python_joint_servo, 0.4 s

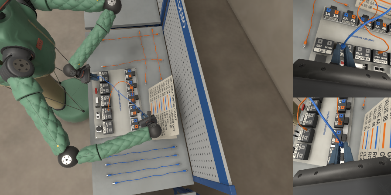R joints 45 64 -45 84 113 -93 -93, 737 -511 1035, -20 64 -74, 95 30 1, 11. L joints 90 -4 -113 130 46 -104 137, 437 -188 1038, 67 0 -75, -1 -100 -1, 11. Torso joints 822. Base. Camera 644 -790 2295, 10 31 -95, 99 -14 6
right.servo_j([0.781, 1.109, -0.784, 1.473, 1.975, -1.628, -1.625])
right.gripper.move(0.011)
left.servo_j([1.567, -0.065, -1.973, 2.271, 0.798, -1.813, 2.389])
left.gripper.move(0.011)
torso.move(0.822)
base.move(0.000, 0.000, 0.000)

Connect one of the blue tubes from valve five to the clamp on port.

right.servo_j([0.656, 1.137, -0.784, 1.464, 2.015, -1.535, -1.705])
right.gripper.move(0.000)
left.servo_j([1.513, -0.090, -2.103, 2.171, 0.662, -1.761, 2.408])
left.gripper.move(0.000)
torso.move(0.823)
base.move(0.000, 0.000, -0.001)
